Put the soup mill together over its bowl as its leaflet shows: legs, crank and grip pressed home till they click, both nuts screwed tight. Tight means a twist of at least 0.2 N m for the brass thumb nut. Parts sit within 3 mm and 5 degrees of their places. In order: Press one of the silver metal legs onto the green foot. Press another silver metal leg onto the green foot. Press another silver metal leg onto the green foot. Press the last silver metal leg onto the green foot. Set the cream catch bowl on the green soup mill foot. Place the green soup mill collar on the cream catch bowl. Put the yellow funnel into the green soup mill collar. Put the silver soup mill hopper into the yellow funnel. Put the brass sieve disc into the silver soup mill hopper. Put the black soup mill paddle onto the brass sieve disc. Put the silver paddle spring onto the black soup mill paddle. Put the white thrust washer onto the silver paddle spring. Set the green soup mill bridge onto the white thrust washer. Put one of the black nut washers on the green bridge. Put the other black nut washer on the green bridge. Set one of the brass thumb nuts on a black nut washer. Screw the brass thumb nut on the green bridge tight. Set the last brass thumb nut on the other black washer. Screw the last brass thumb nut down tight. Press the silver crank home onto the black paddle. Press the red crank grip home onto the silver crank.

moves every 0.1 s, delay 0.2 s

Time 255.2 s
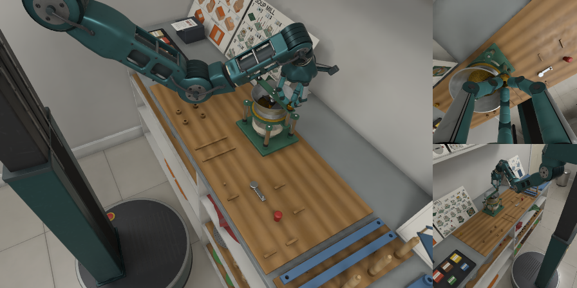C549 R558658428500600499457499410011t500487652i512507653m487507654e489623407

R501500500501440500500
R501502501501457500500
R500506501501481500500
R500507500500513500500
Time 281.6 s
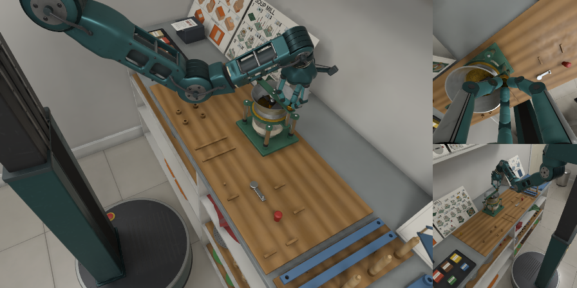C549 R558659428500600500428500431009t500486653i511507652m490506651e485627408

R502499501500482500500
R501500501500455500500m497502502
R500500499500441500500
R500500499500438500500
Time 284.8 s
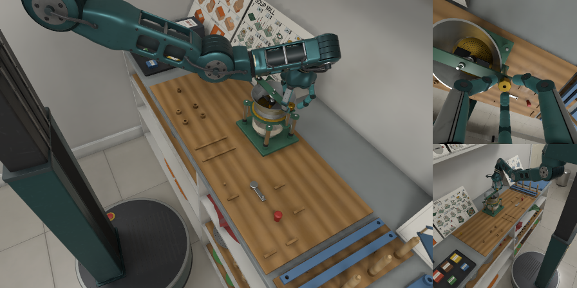C549 R558662428501600501538500408033t500476653i521512652m479512652e499608406

hold
hold
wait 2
R499499500
hold
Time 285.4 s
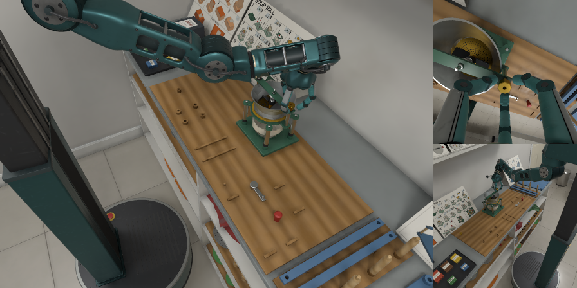C549 R558663428501600501538500407033t500476653i521512652m479512652e499608406

hold
R500500500
Rt500504500i498499500m502499500
Rt500509500i493496500m507496500
Rt500504499i495497500m505497500
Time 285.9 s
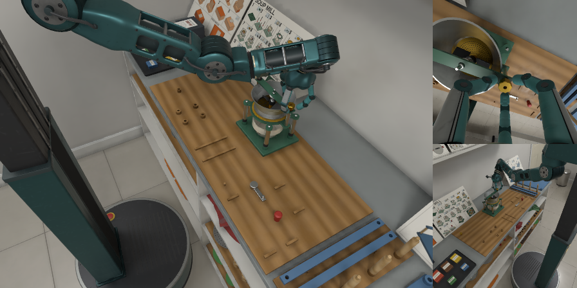C549 R558662428501600501538500407032t500476653i521512652m479512652e499608406

Rt500506497i492495497m507496497
Rt500513493i485491491m514492492
Rt500518491i479488486m520488487
Rt500513494i484490490m515491491
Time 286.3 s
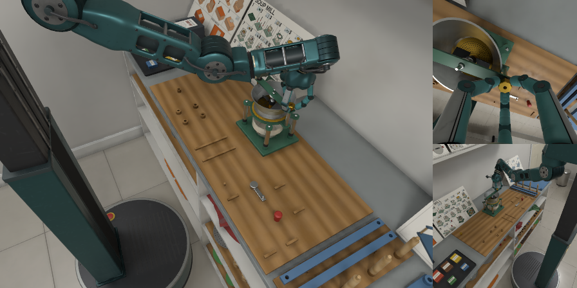C549 R558663428501600501538500407020t500482651i516509651m484509651e499608406

hold
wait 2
R500499499500519500500
R500499499500539500500
R499499499500548500500t500513493i483490490m517490490
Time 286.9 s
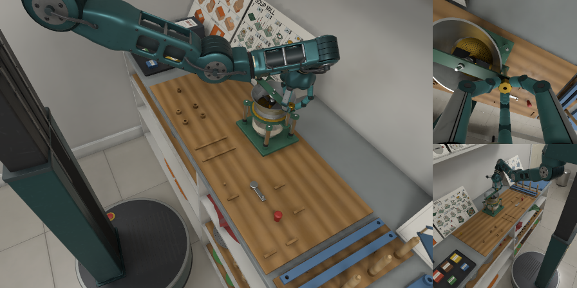C549 R558663428500600500529500404019t500483651i516509651m484509651e497610406

R499499500500544500500t500516492i481489488m519489488
R500499501500528499500t500517491i478487486m521487486
R500499501500511499500t500518490i477487485m523486485
Rm523486485
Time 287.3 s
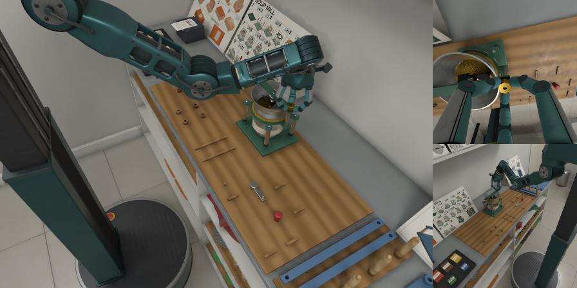C549 R558663428501600500470500404019t500483651i515509651m484509651e489622406

Rm523486485
R500499501500504500500
R500499500500520500500
R500499500500537500500
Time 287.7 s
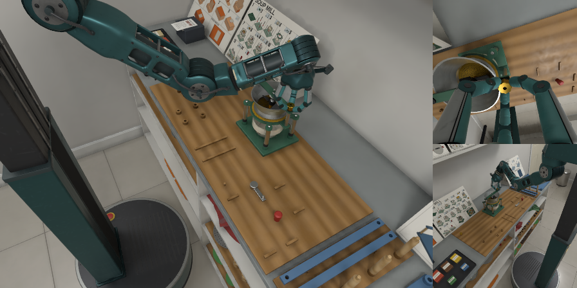C549 R558663428501600500465500406019t500483651i515509651m484509651e489623406

R500499501500544500500
R500499501500544499500
R501499501500539499500i479487486m521487485
R501499501500531500500
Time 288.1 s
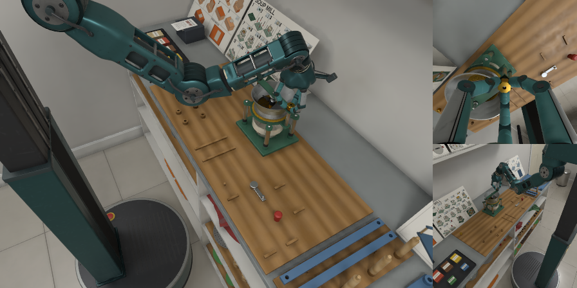C549 R558663428500600500423500437019t500482651i515509651m485509651e483629409

R500499500499518500500
R500499499t500516492i476485485m520487487
R500499498500502500500
hold
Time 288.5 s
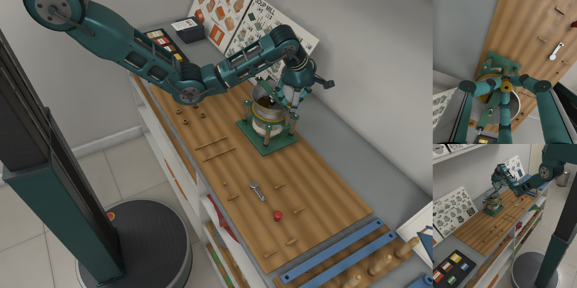C549 R558663429501600499408500461018t500484651i517510651m486508650e481630411

Rt500512494i481488489m516490491
Rt500504498i493496497m506497497
Rt500499500i501500500m500500499
Rt500499500m499500500
R499500500500501500500t500499499i502501500m500500499
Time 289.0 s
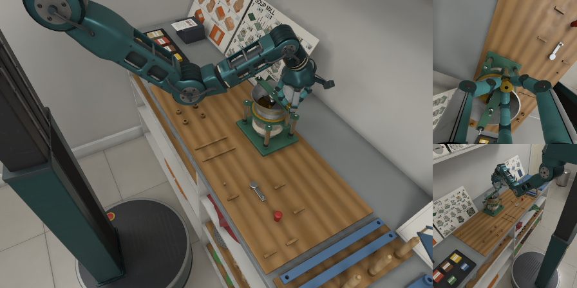C549 R558662428501600500408501461021t500483651i518510652m484509651e481630411

Rt500499499i502501500m500500499
Rt500498499i502501500m499500499
R500500500
hold
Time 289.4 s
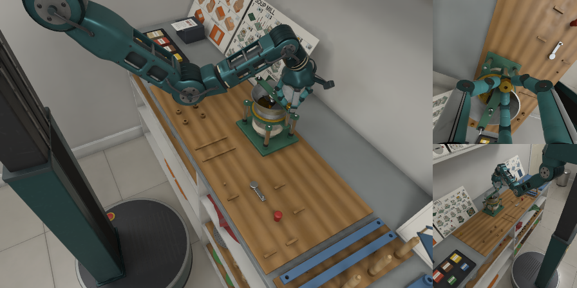C549 R558662428501600500408501462026t500480650i520512652m482510650e481630411

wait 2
R500491500t500498501m499501501
R499483501t500497502m498501502
R497481506500499500500i501501501m497502502
R493484513500497500500t500498501
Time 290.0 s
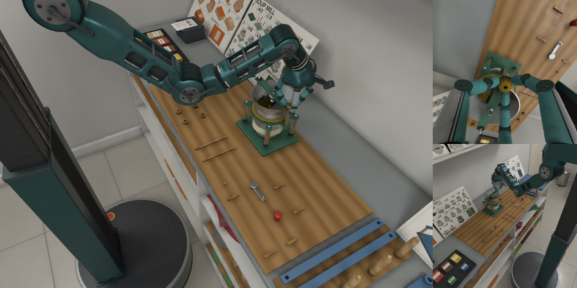C549 R558660428501600500408501462028t500478651i520512652m482511651e482629411

R487489526500493500500
R480494538500490500500t500499500
R474497549500487500500
R471498556500485501500
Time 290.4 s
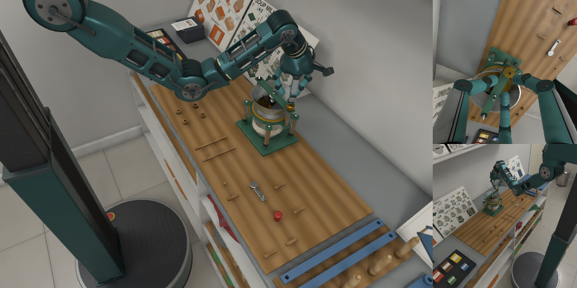C549 R554654436501600500410501456032t500476652i521512653m479512652e481629416

R470497560500485501500
R469497560500485500500
R469498560500484500500
R469499559500484500500
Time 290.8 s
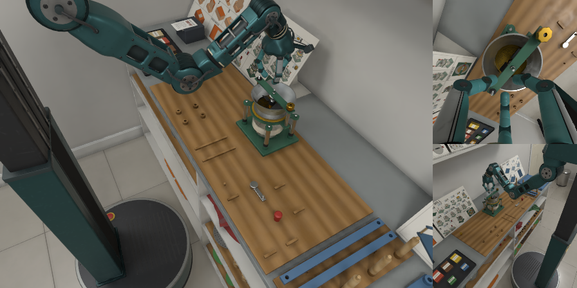C549 R542653460501600500422500438032t500476652i521512653m479512652e476630427

R469498560501485500500
R469498560501485501500
R469498560500484501500
R470497559500484500500
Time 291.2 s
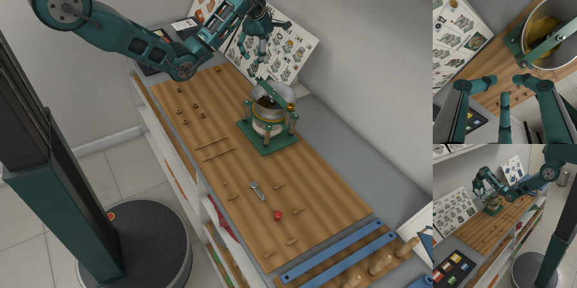C549 R528652489501600500440500420032t500476652i521512653m479512652e472627439

R469498559501485500500
R469498559501485500500
R469498559501485500500
R470497558501485500500
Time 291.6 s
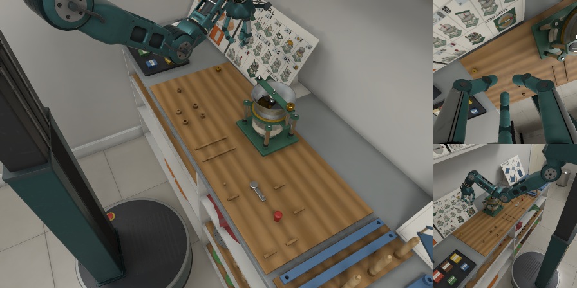C549 R515652514501600499460499408032t500476652i521512653m479512652e468620453

R473498552501486500500
R477498544501488500500
R483498533501492500500
R490498522501495500500
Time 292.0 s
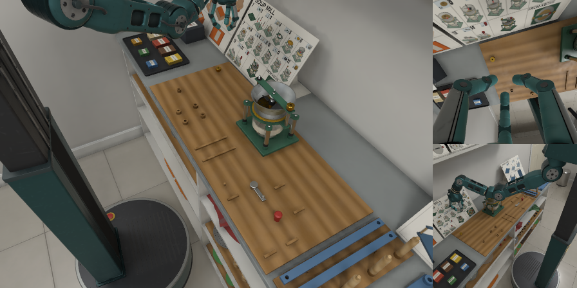C549 R505651534501600499478499403032t500476652i521512653m479512652e464606465

R496499511501497500500
R499500503
hold
hold
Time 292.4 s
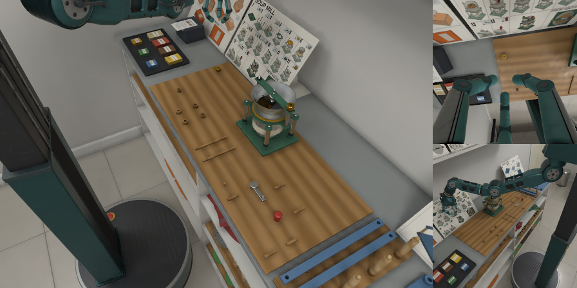C549 R500650543501600499485500401032t500476652i521512653m479512652e464600469

hold
hold
R501502500
R501507500e500509499
R500513500e500517499
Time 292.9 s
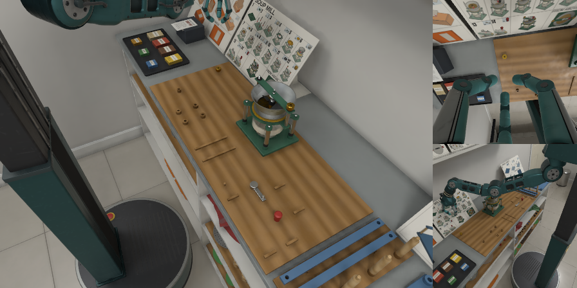C549 R501651542501600500485500401032t500476652i521512653m479512652e464600469

R500519499e499522499
R500523500e500522499
R500528500e500524499
R500528500e500524499
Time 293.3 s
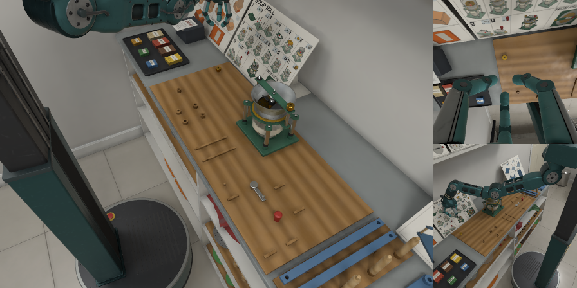C549 R501659542501600500485500401032t500476652i521512653m479512652e464609469

R500525500e500524499
R500523500e500524500
R500523500e500524500
R500523500e500524500
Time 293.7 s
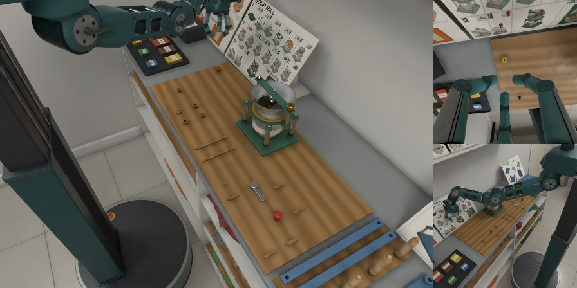C549 R501669542501600500485500401032t500476652i521512653m479512652e464619469

R500522500e500524500
R500523500e500524500
R500523500e500524500
R500523500e500524500
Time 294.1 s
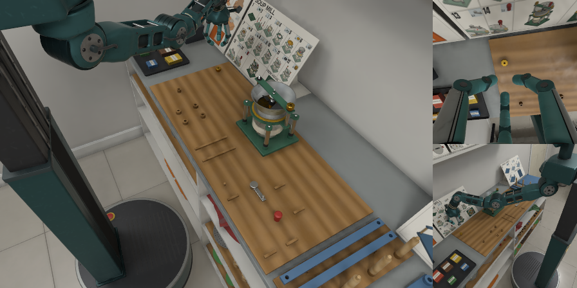C549 R501679542501600500485500401032t500476652i521512653m479512652e464629469

R500523500e500524500
R500524500e500524500
R500523500e500524500
R500522500e500523500
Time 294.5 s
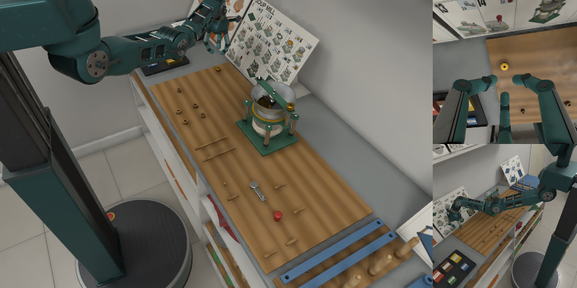C549 R501689542501600500485500401032t500476652i521512653m479512652e464639469

R500521500e500523500
R500517500e500523500
R500512500e500517500
R501506500
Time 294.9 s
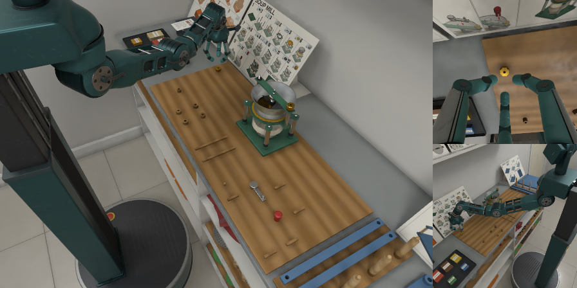C549 R500698542501600500485500401032t500476652i521512653m479512652e464649469

hold
hold
hold
hold
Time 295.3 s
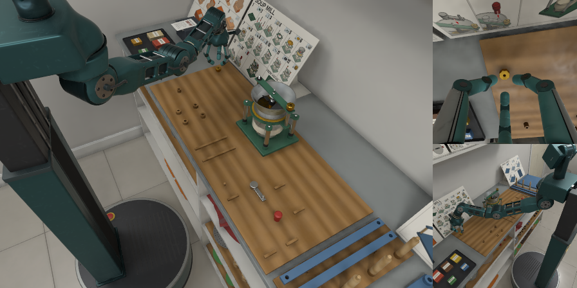C549 R501700542501600500485500401032t500476652i521512653m479512652e464650469

hold
R501508501t500496500i503502500m496502500
R502516502501501500500
R501520501
R501520500
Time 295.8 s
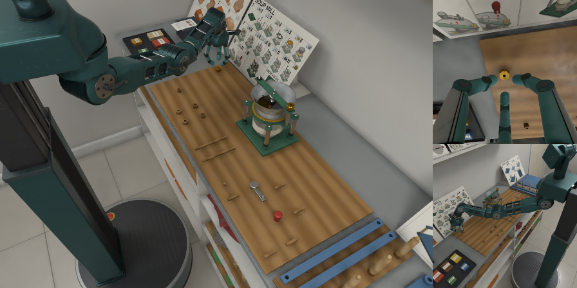C549 R501702543501600500485500401036t500473652i523513653m477513652e464650469

R500517500
R500512500
R500507500
hold
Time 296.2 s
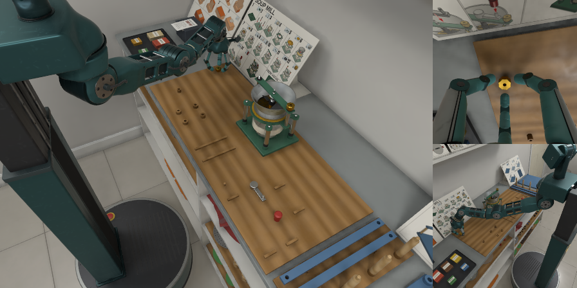C549 R501710543501600501484501401040t500472652i524514653m475514652e464651469

hold
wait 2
Rt500505500i495497500m505497500
Rt500511500i490494500m509495500
Rt500512500i490494500m510494500
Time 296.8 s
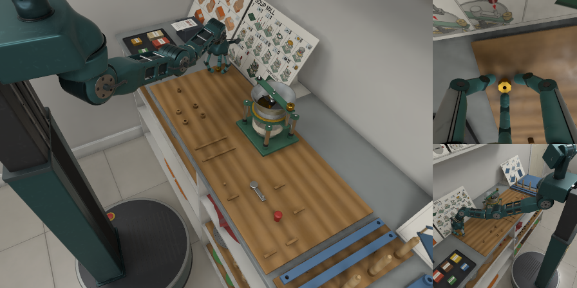C549 R501711543501600501484501401038t500473652i524514653m476514652e464650469

Rt500502499i496498499m503498499
Rt500505497i493496496m507496496
Rt500509495i488493493m512493493
Rt500511496i487492493m513493494
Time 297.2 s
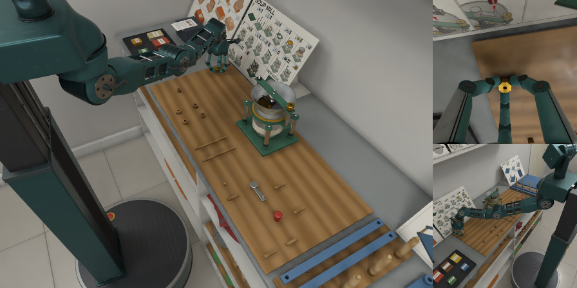C549 R501711543501600501484501401023t500480652i517510653m483510652e464650469

hold
Rt500509496
hold
hold
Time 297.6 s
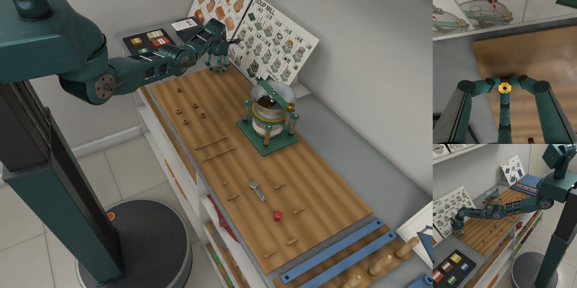C549 R501711543501600501484501401020t500482652i516509652m484509652e464650469

R500498500
R500495500e500493501
R500491500e501489502
R500487500e500485501
R500483499e500483500
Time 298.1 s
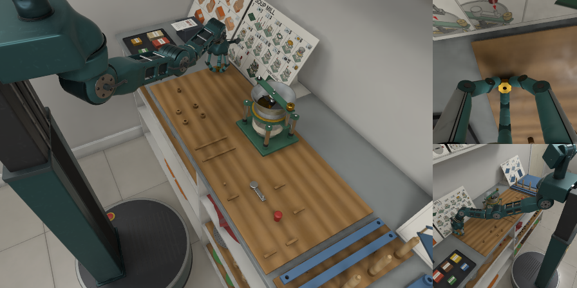C549 R501710543500600501484501401020t500482652i516509652m484509652e464648469

R500478500e500478501
R500475500e500476501
R500472500e500477500
R500472500e500477500
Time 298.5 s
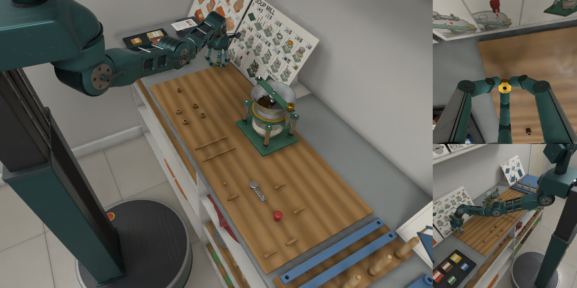C549 R501700543501600501484501401020t500482652i516509652m484509652e464640469

R500474499e500477500
R499476499e500477500
R500476500e500477500
R500478500e500477501
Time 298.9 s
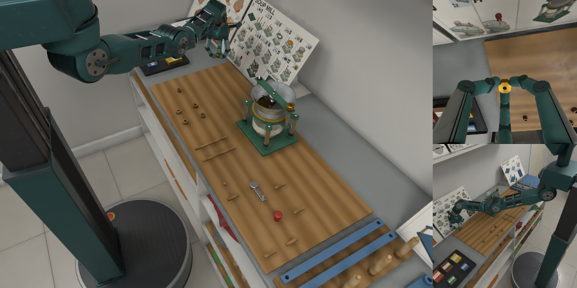C549 R501689543501600501484501401020t500482652i516509652m484509652e464630469

R500478500e500476501
R500478499e500477500
R500476500i488492494e500476500
R500477500e500476500
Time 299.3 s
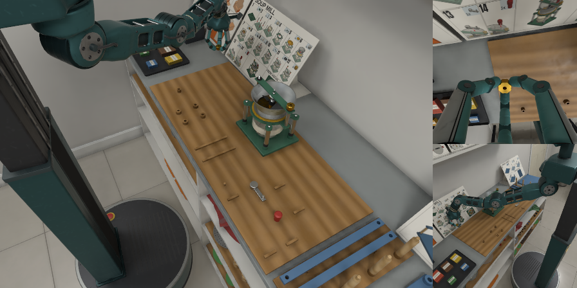C549 R501681543501600501484501401020t500482652i516509652m484509652e464620469

R500476500e500476501
R499477499i489492494e500477500
R500476500i489492494e500477500
R500476500i489492494e500477500
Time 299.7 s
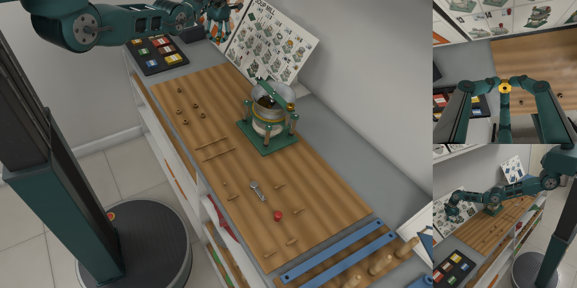C549 R501669543501600501484501401020t500482652i516509652m484509652e464610469

R500477500i489492494e500476500
R500478499i489492494e500477500
R500477500i489492494e500476500
R500476500i489492494e500476500
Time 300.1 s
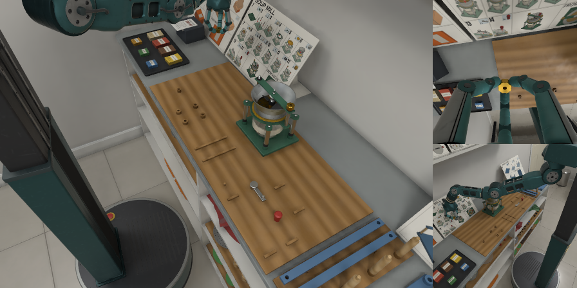C549 R501660543501600501484501401020t500482652i516509652m484509652e464600469

R500475500i489492494m511492494e500476500
R500476499i489492494m511492494e500477500
R500478499i489492494m511492494e500476500
R500481500i489492494m511492494e500476501
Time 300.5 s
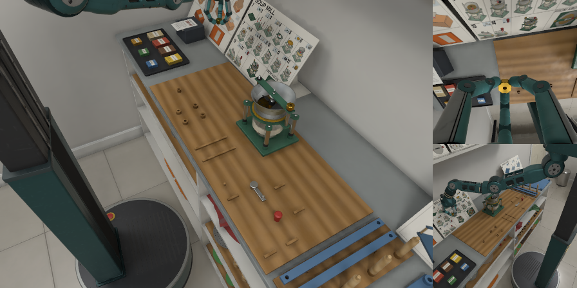C549 R501651543501600501484501401020t500482652i516509652m484509652e464590469

R500484500i489491494m511492494e500478501
R500489500i489491494m511492494e501486501
R500494500i489491494m511492494e501494500
Ri489491494m511492494
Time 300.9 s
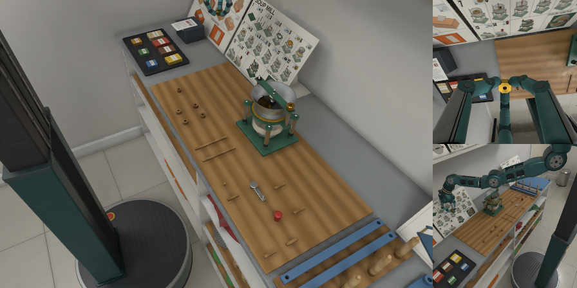C549 R501643543501600501484501401020t500482652i516509652m484509652e464582469

Ri489491494m511492494
Ri489491494m511492494
Ri489491494m511492494
Ri489491494m511492494
R502500495500498500500i489491494m511492494
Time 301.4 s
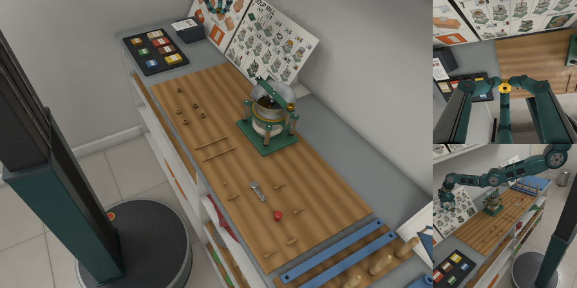C549 R501643543500600501484501401020t500482652i516509652m484509652e464581469

R506501487500494500500i489491494m511492494
R512503475500490500500i489491494m511492494
R518504462499485500500i489491494m511492494
R524506451499481500500i489491494m511492494
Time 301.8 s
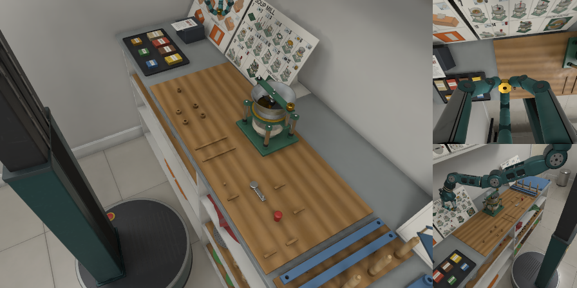C549 R504643538501600501492501400020t500482652i516509652m484509652e465588465

R527506444500477501500i489491494m511492494
R529508439500475501500i489491494m511492494
R530508438499475501500i489491494m511492494
R529508439499475500500i489491494m511492494
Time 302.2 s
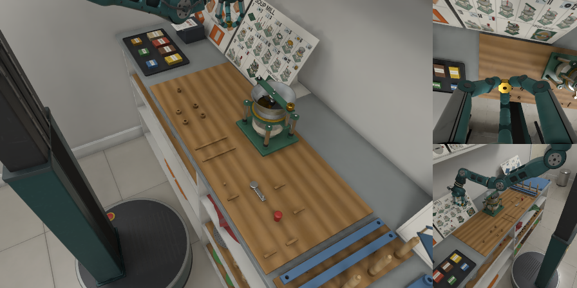C549 R516647512501600501528501404020t500482652i516509652m484509652e472599451

R529507439499474500500i489491494m511492494
R529508439499475501500i489491494m511492494
R529507441499475501500i489491494m511492494
R527506445499477501500i489491494m511492494
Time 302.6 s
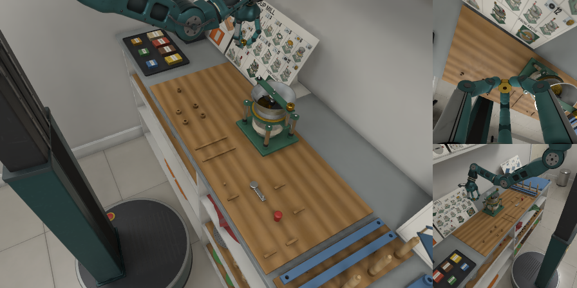C549 R528650486501600501560500420020t500482652i516509652m484509652e481600439

R522505454499481500500i489490494m511492494
R517506466499486500500i489490494m511492494
R510508479499491500500i489490494m511492494
R505506490499496500500i489490494m511492494
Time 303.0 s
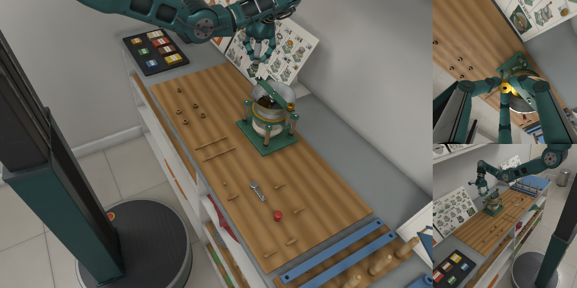C549 R536652469500600501578500437020t500482652i516509652m484509652e489595431

R501503496i489490493m511492494
Ri489490493m511492494
Ri489490493m511492494
R500500500i489490494m511492494
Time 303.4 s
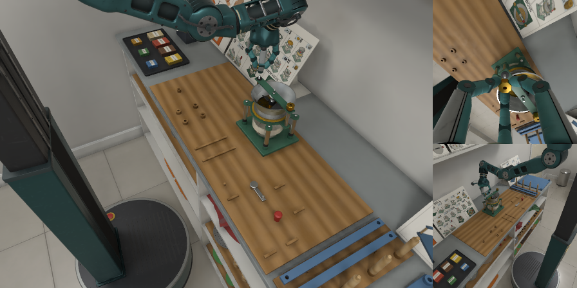C549 R537654467500600500580500440020t500482652i516509652m484509652e490594430

Ri490490494m511492494
Ri490490494m511492494
R500503501i489490493m511492494
R500510501i489490493m511492494
R501514500i489490493m511492494
R501513500500499501500i490490494m511492494
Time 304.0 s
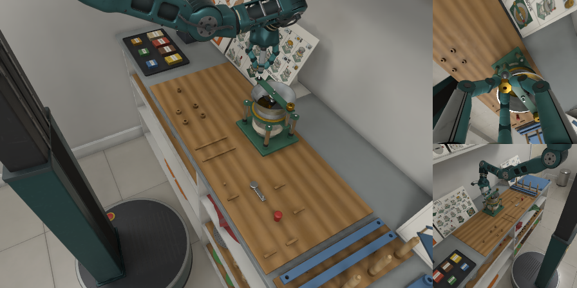C549 R537655467500600500580500440020t500482652i516509652m484509652e490594430

R500510500i490490494m511492494
R500509500i490490494m511492494
R500508499i489490493m511492494
R500504500i490490493m511492494
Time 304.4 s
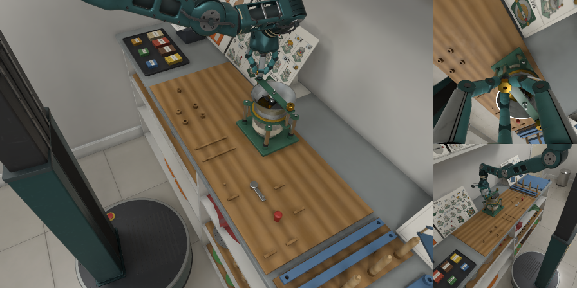C549 R537661467499600500580500440020t500482652i516509652m484509652e492590431

R500501500i490490494m511492494
Ri490490494m511492494
Ri490490494m511492494
R501501500500508500500i490490494m511492494
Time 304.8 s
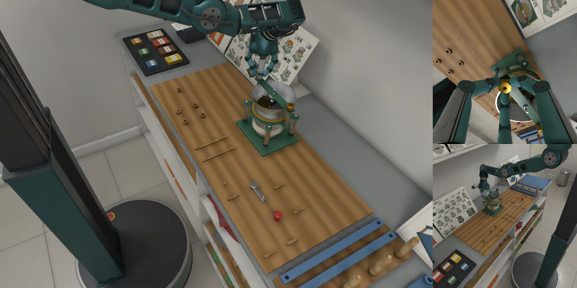C549 R537662467500600500580500440020t500482651i516509652m484509652e492589431

R501501500500525499500i490490494m511492494
R500501500500538499500i490490494m511492494
R500501500500548500500t500510496i490490494m511492494
R501501500500556500500i490490494m511492494
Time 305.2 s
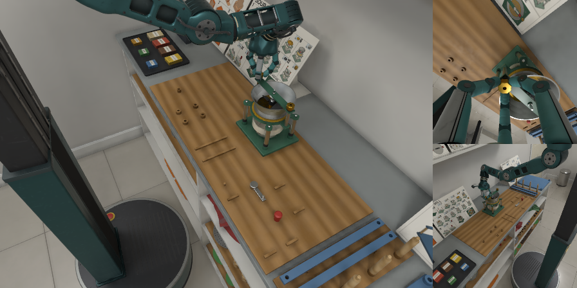C549 R537662467500600499552499414020t500482651i516509652m484509652e486600427

R500501500500560500500i490490494m511492494
R500501500501561499500i490490494m511492494
R500501500500562499500i490490494m510492494
R500501500500562500500i490490494m511492495
